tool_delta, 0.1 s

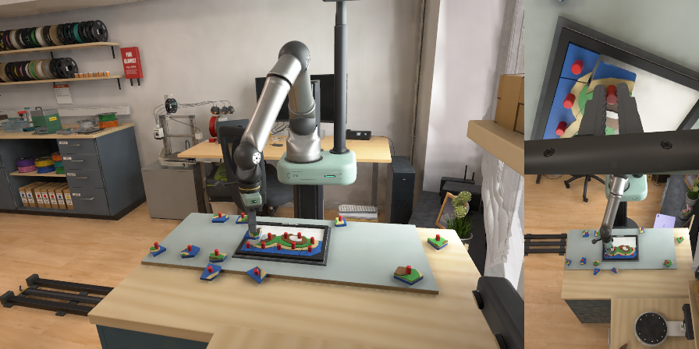R -59 470 921, -1 100 0, -21 0 98, 10. Base. Camera 544, -2 31 95, 100 6 0

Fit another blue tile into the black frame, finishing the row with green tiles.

R500500506500500500490 B500500500
